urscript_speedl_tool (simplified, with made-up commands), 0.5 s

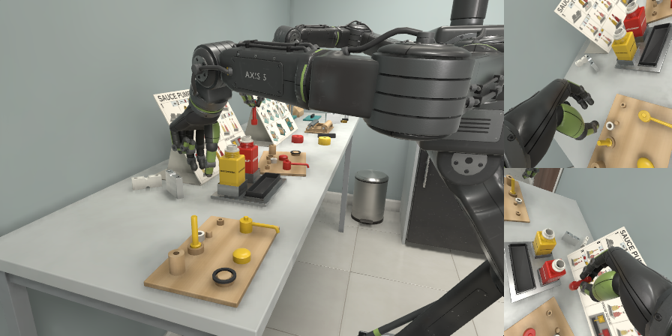R 10 135 1075, -4 100 0, -92 -4 -39, 3, tips 15 38 124, 23 55 125, 6 58 125, -10 42 56, -22 42 51. L -96 206 651, 0 100 1, 54 1 -84, 32, tips 15 -23 124, 24 -70 126, 6 -70 126, -10 -40 66, -21 -39 59. Base. Camera 372, 0 31 95, 100 0 0

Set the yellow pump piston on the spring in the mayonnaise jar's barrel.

right: speedl(in_tool([0.094, 0.085, 0.014, -0.03, 0.00, 0.00]), a=5)
right: rq_move(255)
right: set_thumb([0.000, 0.000, 0.000])
right: set_index([0.000, 0.000, 0.000])
right: set_middle([0.000, 0.000, 0.000])
right: set_ring([0.000, 0.000, 0.000])
right: set_little([0.000, 0.000, 0.000])
left: speedl(in_tool([-0.079, 0.077, 0.087, 0.00, 0.00, 0.00]), a=5)
left: rq_move(172)
left: set_thumb([0.000, 0.000, 0.000])
left: set_index([0.000, 0.000, 0.000])
left: set_middle([0.000, 0.000, 0.000])
left: set_ring([0.000, 0.000, 0.000])
left: set_little([0.000, 0.000, 0.000])
set_base([0.000, 0.000, 0.000])
